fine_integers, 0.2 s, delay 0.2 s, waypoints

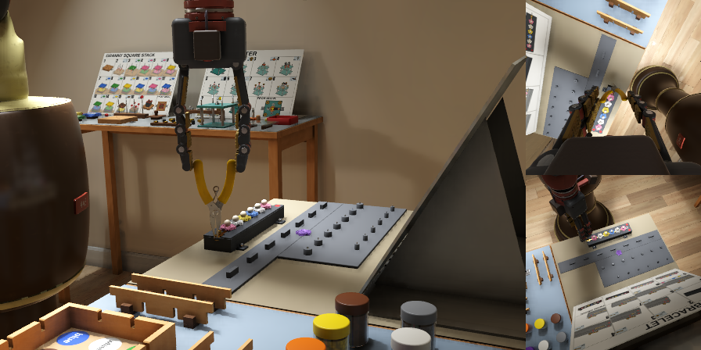R 494 -252 143, -1 0 -100, -100 -7 1, 59. Camera 636 -1063 287, -9 97 -21, 100 9 -2
49429,-25210,14278,22943,-21439,-112,5883

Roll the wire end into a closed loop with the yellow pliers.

49783,-25089,14272,28729,-12673,-98,5863
